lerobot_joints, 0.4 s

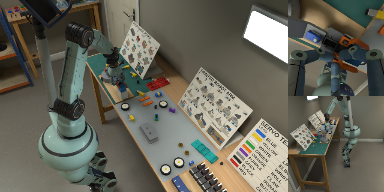R joints -35 13 122 -12 35 135, 334 223 966, 8 0 -100, -1 -100 0, 14, tips 0 -13 131, 14 7 132, -15 7 132. Torso joints 278. Base. Camera -79 -915 2008, 34 63 -70, 88 -48 -1
{"j1.pos": -34.5, "j2.pos": 13.1, "j3.pos": 122.2, "j4.pos": -12.1, "j5.pos": 35.0, "j6.pos": 134.6, "grip.pos": 10, "thumb_x.pos": 0.0, "thumb_y.pos": -12.8, "thumb_z.pos": 130.9, "index_x.pos": 14.3, "index_y.pos": 6.5, "index_z.pos": 132.4, "middle_x.pos": -14.8, "middle_y.pos": 6.8, "middle_z.pos": 132.2, "t1.pos": 278.1, "forward.pos": 0.0, "left.pos": 0.0, "turn_left.pos": 0.0}

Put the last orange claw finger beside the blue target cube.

{"j1.pos": -34.4, "j2.pos": 13.2, "j3.pos": 122.5, "j4.pos": -12.0, "j5.pos": 34.4, "j6.pos": 134.5, "grip.pos": 0, "thumb_x.pos": 0.0, "thumb_y.pos": -11.7, "thumb_z.pos": 129.7, "index_x.pos": 0.4, "index_y.pos": 5.6, "index_z.pos": 123.4, "middle_x.pos": -0.8, "middle_y.pos": 5.8, "middle_z.pos": 123.2, "t1.pos": 278.1, "forward.pos": 0.0, "left.pos": 0.1, "turn_left.pos": 0.0}
